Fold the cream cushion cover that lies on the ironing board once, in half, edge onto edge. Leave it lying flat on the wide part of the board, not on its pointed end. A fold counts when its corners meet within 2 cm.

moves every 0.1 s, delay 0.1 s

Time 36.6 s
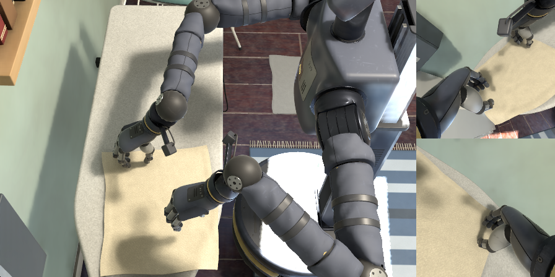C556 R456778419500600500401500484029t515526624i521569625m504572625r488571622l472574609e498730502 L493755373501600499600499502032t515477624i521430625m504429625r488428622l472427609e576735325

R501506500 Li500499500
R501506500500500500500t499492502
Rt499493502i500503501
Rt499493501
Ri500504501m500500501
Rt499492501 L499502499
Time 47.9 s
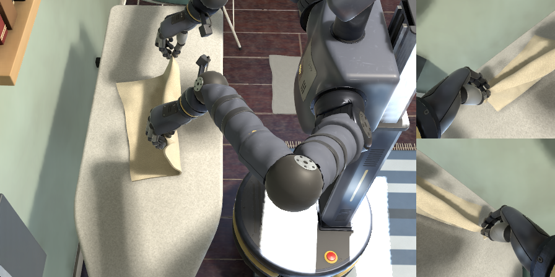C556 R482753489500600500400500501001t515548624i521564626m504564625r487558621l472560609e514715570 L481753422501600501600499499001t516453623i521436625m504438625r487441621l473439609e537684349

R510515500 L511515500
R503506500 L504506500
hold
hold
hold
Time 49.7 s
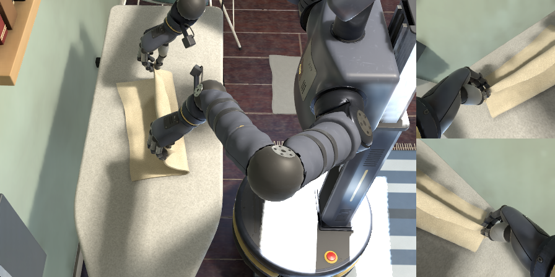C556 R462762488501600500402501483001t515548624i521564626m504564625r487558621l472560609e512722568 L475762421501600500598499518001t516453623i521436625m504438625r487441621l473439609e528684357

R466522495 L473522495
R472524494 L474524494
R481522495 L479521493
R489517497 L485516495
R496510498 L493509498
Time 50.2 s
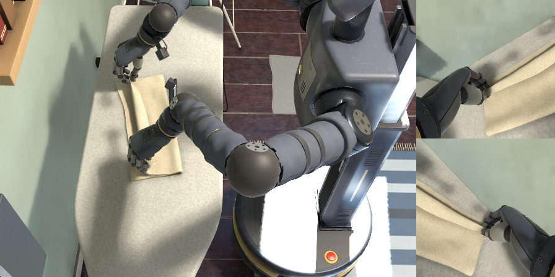C556 R447773485500600501402501479001t515548624i521564626m504564625r487558621l472560609e508728563 L462773418501600500598499521001t516453623i521436625m504438625r487441621l473439609e521689360

hold
L500501500
hold
hold
Rt500497500i500499499m500502500r500505501l500506501 Lt500500499i500501500m500498500r500495501l499495500
Rt500482501i500508500m500510500r500513501l500513501 Lt499519502i500492501m500489500r500490501l500489501
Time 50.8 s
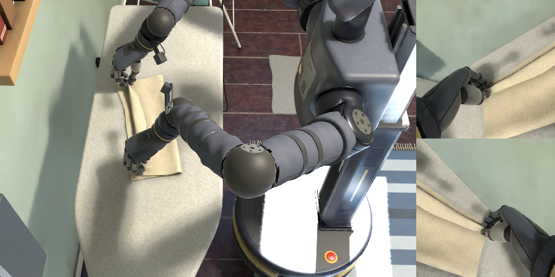C556 R446774485500600501402500479001t515547624i521564626m504564625r487558621l472560609e508728562 L461774418500600500598500521001t516453623i521436625m504438625r487441621l473439609e520690361

Rt500472501i500514500m500513500r500518500l500519500 Lt500527502i500486501m500487500r500486500l500485501
Ri500514500m500513500r500513500l501513500 Lt500527501i500486500m500487500r500484500l501487500
Rt500481499r500510499l501510499 Lt500519500i500492500m500491500r500490500l500490499
Rr500505500 Lr500493500l500494499
Rl500503499
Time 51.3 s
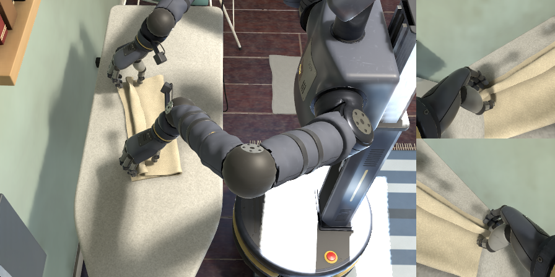C556 R446774485500600501402500479046t515518625i521579625m504579625r487578622l473580610e508728562 L461774418500600500598500521047t515483624i521421625m504422625r487422622l473421610e520690361

hold
Ll500499500
hold
R499500500
L499500499
R498499499 L497499499
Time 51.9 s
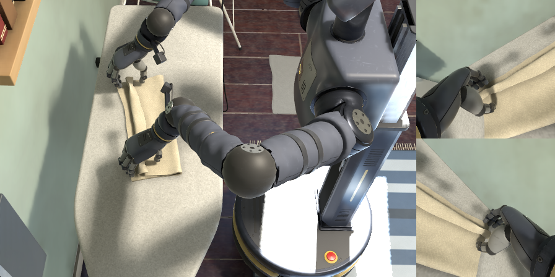C556 R446774485500600501402500479049t515515624i521579625m504579625r487580622l473582609e508728562 L461774418500600500598500521051t515486624i521421625m504421625r487420622l472418609e521690360

R496497499 L496497499
R494492499 L495492499
R493486499 L494486499
R495478498 L494478499e508492498
R497472499 L497472499e510490497
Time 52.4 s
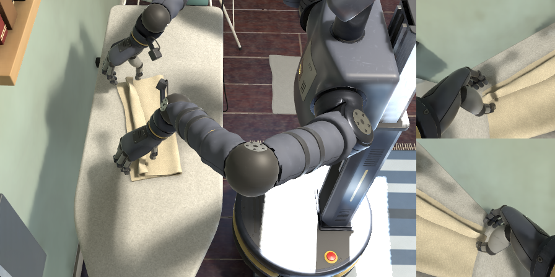C556 R443767484500600500402500479049t515515624i521579625m504579625r487580622l473582609e507726560 L458767417500600500598500521051t515486624i521421625m504421625r487420622l472418609e522688360

R502466500 L502466500e514486497
R507462501 L507463502e516483498
R514462504500499500500 L513462504e518483497
R518464505 L519464504e519484497
R520471505 L521471505e516490495
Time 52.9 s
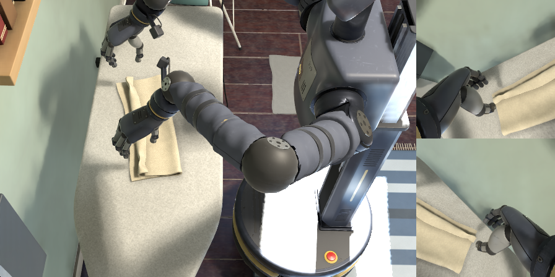C556 R448748486500600500402500478049t515515624i521579625m504579625r487580622l473582609e508716562 L463748418500600500598500521051t515486624i521421625m504421625r487420622l472418609e531680358

R520478504 L520479505e510499493
R515487504 L515487503e506501494
R510493503 L510493502e504499497
hold
hold
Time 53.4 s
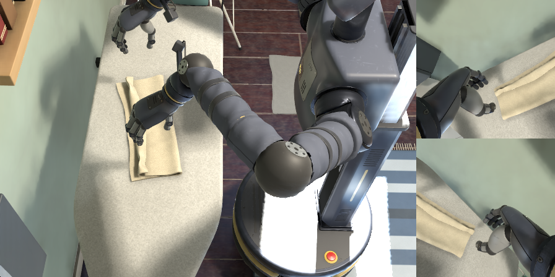C556 R455740487500600500402500478049t515515624i521579625m504579625r487580622l473582609e511712565 L470740420500600500598500521051t515486624i521421625m504421625r487420622l472418609e534680355

R500501500
hold
R501503499t500505500i500496500m500496500r500496500l500496500 L501503500t500495500i500504500m500504500r500504500l500503500
R503512497t500513500i500488500m500488500r500488500l500488500 L501511503t500488500i500512500m500512500r500512500l500511500
R505523494r500488500l500488500 L501522506t500488500i500512500m500512500r500512500l500511500
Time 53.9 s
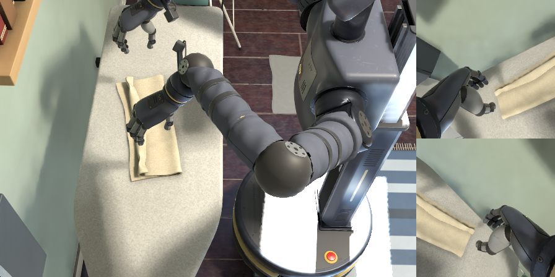C556 R456742487500600500402500478040t515519624i521575625m504575625r487575622l472577609e511713565 L470742421500600500598500521042t515482625i521425626m504425625r487424622l472422610e533680356

R507534492t500511500i500489500m500488500r500487500l500488500e498509499 L501534508t500489500i500512500m500512500r500513500l500511500
R508541490t500506500i500493500r500495500l500495500e498512500 L501542509t500490500i500506500m500505500r500506500l500510500
R509546489t500502500i500498500m500499500r500495500l500495500e496517497 L501547510500499501500t500496500i500506500m500505500r500506500l500505500
R508548488i500498500m500497500r500497500l500497500e495518495 L501548509t500496500m500504500l500504500
R505545490499500499500t500503500i500497500m500496500l500497500 L500545507t500498499m500501500
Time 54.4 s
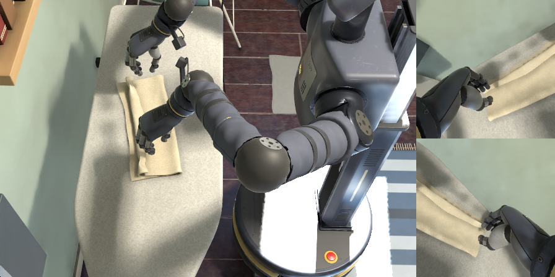C556 R460764481500600501402500478020t515529624i521564625m504564625r487563622l472565609e509722564 L471764425500600500598500522016t515469625i521438626m504437625r487438622l472435610e523685361

R501538493m500496500 L497539503t500493498i500504499m500502499
R494527496t500504499m500500499 L493527500t500498500i500502500m500501500
R490516498t500502500m500499500 L491515497t500495499i500503499m500502500
R493507499t500503500i500499500m500499500 L493506498t500493498i500504499m500503500
Rt500506499i500496499m500497500 L498503499t500502500i500498500m500501500
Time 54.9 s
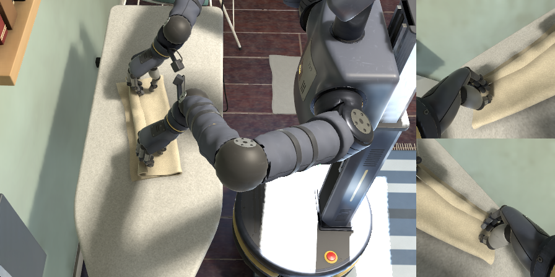C556 R457776479501600500402501478012t516534624i521561625m504560625r487561622l472563609e507729562 L467776425500600500598500522006t516462623i521443625m504440625r487439622l472437610e517691364

Rt500507498m500497499r500494500l500494500
Rt500504498r500493500l500493500 Lm500499500
Rt499500500m500499500
Rt499494502i500503501m500502501r500504499l501504500 Lt500501501
Lr500504500l500504500
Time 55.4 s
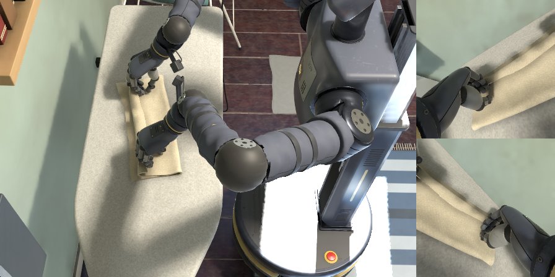C556 R457776479501600500402501478005t515538623i521557624m504558625r487556622l472558609e508729562 L467776425500600500598500522012t515467624i521440625m504440625r487439622l472437610e517691364

R494501499r500505500 L495501499t500496499i500502499m500501500r500506500l500506500
R485501497m500501500l500502500 L486501497t500495499m500502500r500506500l501506500
R487501497 L487501497t500497499i500502500
R494501499 Lt500503501i500499501m500499500r500499500l500500499
R499500500500500501500 L500501500r500494500l500495499
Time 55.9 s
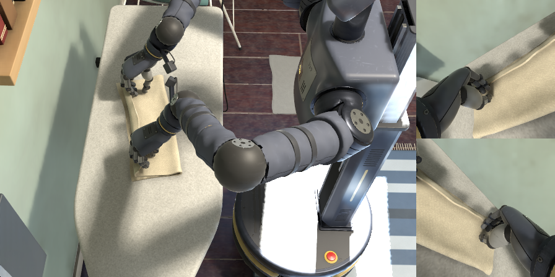C556 R453776478501600500402501478011t515534624i521560625m504560625r487561622l473563609e506729560 L463776424500600500598500522007t515464624i521441625m504442625r487445622l473443609e517691364

R501500501
Li500499500l500495500
R500502500
R500501500
hold
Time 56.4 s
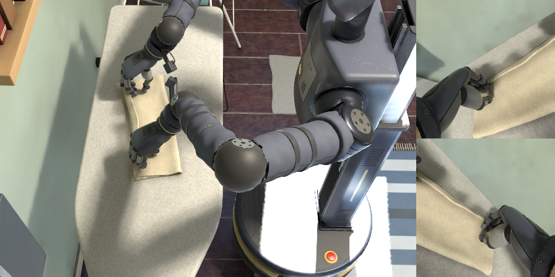C556 R453776478500600500402500478011t515534624i521560625m504560625r487561622l473563609e506729560 L463776424500600500598500522012t515467625i521440625m504440625r487439622l472437609e517691364

hold
R500501500
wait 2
R494501498 L494501499
R485501496 L485501497
R478501495 L477501495
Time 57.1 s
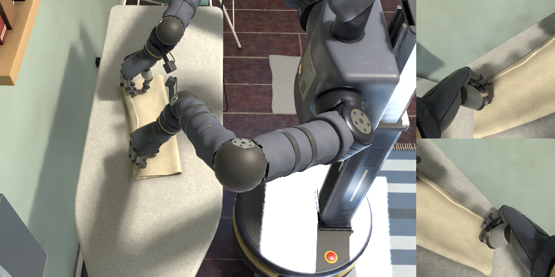C556 R451775478500600500402500478011t515534624i521560625m504560625r487561622l473563609e506729558 L462776424500600500598500522012t515467625i521440625m504440625r487439622l472437609e516692365

R475502494 L475501494
R475501494 L475500494
R476498494 L475498494
R481492496 L481492496500500500500
R489484498 L490484498
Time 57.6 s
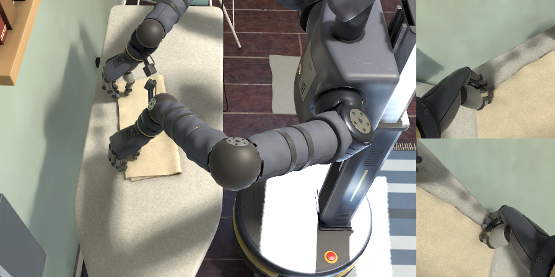C556 R438775475501600500402501478011t515534624i521560625m504560625r487561622l473563609e502729551 L448775421500600500597500522012t515467625i521440625m504440625r487439622l472437609e514693367

R498478500e499484498 L498478500e505493499
R503475501e501482500 L503475501e510489495
R506476501e502483503 L506476501
R509477502 L509478502
R512480503 L513480503
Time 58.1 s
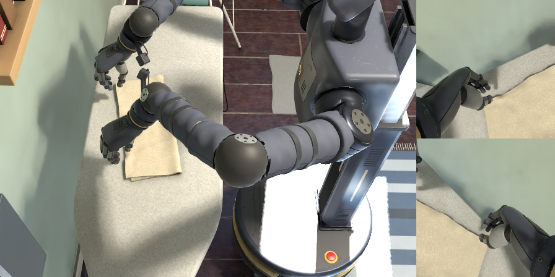C556 R438763475500600500402500478011t515534624i521560625m504560625r487561622l473563609e502722551 L448763421500600500598500522012t515467625i521440625m504440625r487439622l472437609e518688365

R516482504 L516482504
R519484504 L519483504
R520485505 L520485504
R520486505 L520486505
R520485505 L520486505
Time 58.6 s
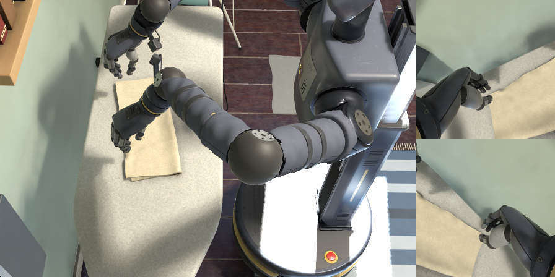C556 R447753477500600500402500478011t515534624i521560625m504560625r487561622l473563609e505718556 L458753423500600500598500522012t515467625i521440625m504440625r487439622l472437609e524682363

R521486504 L521486505e511495493
R521487505 L521486504e508501490
R520487504 L520488504e507500492
R518488504 L517489504
R512493503 L512493503
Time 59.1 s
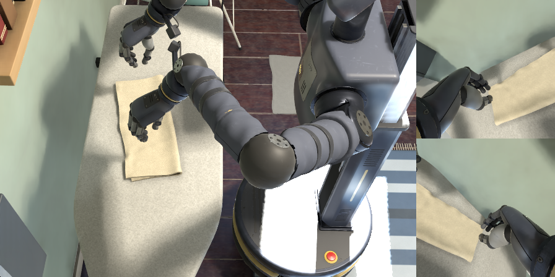C556 R458745479500600500402500478011t515534624i521560625m504560625r487561622l473563609e508714561 L469745426500600500598500522012t515467625i521440625m504440625r487439622l472437609e528681360

hold
R501501500
hold
L500501500
hold
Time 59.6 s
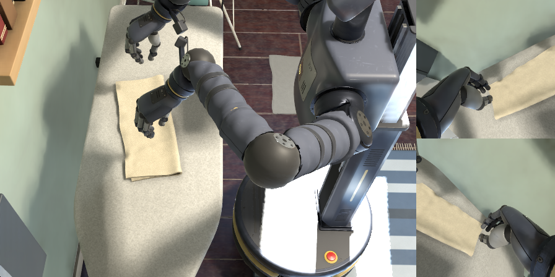C556 R460744480500600500402500478011t515534624i521560625m504560625r487561622l473563609e509713562 L471744426500600500598500522012t515467625i521440625m504440625r487439622l472437609e529680360

hold
L500500501
hold
hold
R501500501t500499500i500501500m500501500r500501500 L501501500i500499500m500499500
